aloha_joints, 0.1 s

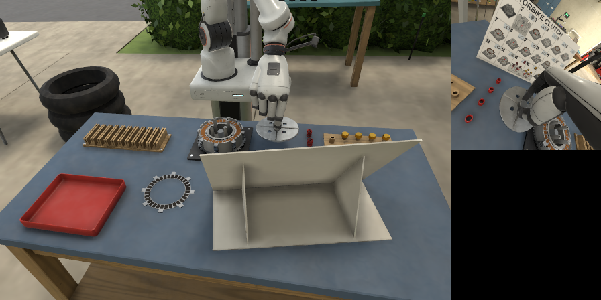R joints -38 5 120 -53 38 61, 529 289 105, 0 0 -100, 100 0 0, 8, tips 22 46 176, 22 87 178, 9 64 89, -14 61 79, -31 60 72. Torso joints 475. Base. Camera 1304 316 636, -75 -19 -64, -19 98 -7
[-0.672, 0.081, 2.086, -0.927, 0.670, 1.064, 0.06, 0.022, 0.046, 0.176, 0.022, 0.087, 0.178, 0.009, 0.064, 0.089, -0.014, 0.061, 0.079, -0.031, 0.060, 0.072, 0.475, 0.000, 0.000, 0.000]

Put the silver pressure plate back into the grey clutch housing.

[-0.621, 0.003, 2.089, -0.836, 0.707, 0.902, 0.00, 0.024, 0.066, 0.170, 0.025, 0.068, 0.171, 0.009, 0.064, 0.089, -0.014, 0.061, 0.079, -0.031, 0.060, 0.072, 0.475, 0.000, 0.000, 0.000]
